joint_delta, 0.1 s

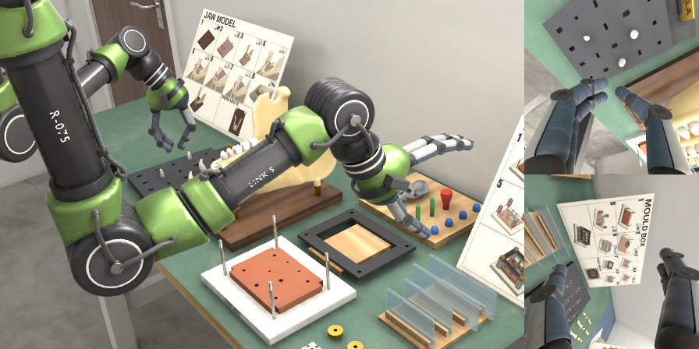R joints 12 -2 115 -3 -91 -5, 586 -334 261, 86 -18 -48, 49 -1 87, 126, tips 0 -75 146, 12 74 147, -12 74 147. L joints 25 -2 103 35 -84 119, 465 329 139, -3 0 -100, 78 -62 -2, 10, tips 0 14 146, 12 -13 146, -12 -13 146. Torso joints 827. Base. Camera -93 -938 809, 45 74 -49, 82 -57 -10

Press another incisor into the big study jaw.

R500500500500500500500t500500500i500500500m500500500 L571520432519516422501i500500500m500500500 B500500500
